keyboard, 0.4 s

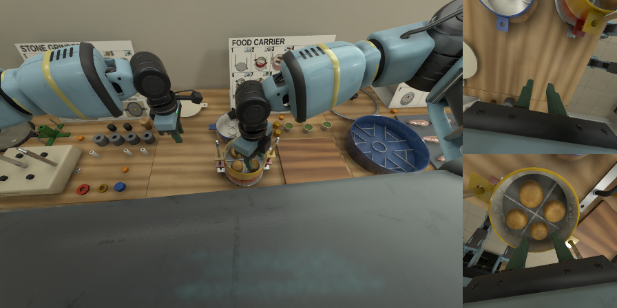R 73 432 227, 15 98 -12, 64 0 77, 47. L -171 409 306, 0 100 0, 5 0 -100, 27. Base. Head -6 60. Camera 556, 0 87 50, 100 0 0

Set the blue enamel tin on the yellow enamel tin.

R> r75 w1 z8
